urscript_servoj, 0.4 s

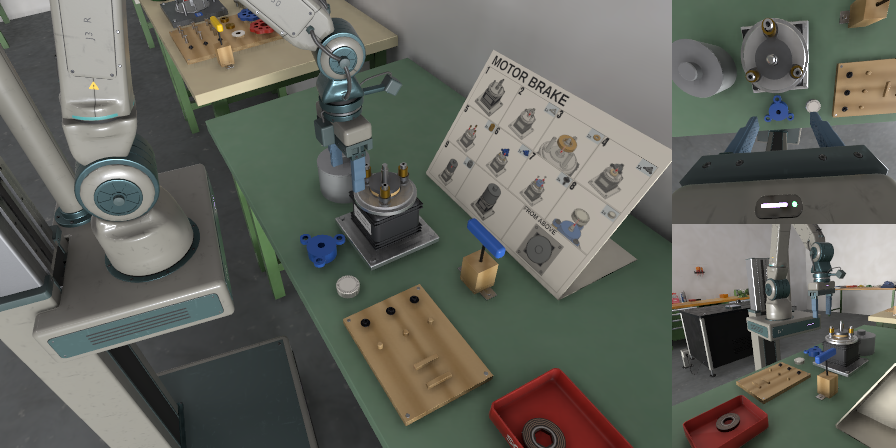R joints -3 10 -6 129 2 41 -13, 420 -15 202, 0 0 -100, 16 -99 0, 74. Torso joints 544. Base. Camera 247 -672 737, 15 70 -70, 95 -29 -8
servoj([-0.0540, 0.1673, -0.1036, 2.2524, 0.0277, 0.7229, -0.2346])
rq_move(84)
set_torso([0.544])
set_base([0.000, 0.000, 0.0000])

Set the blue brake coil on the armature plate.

servoj([-0.0666, 0.1943, -0.0875, 2.4570, 0.0391, 0.4943, -0.2192])
set_base([0.000, 0.000, 0.0003])
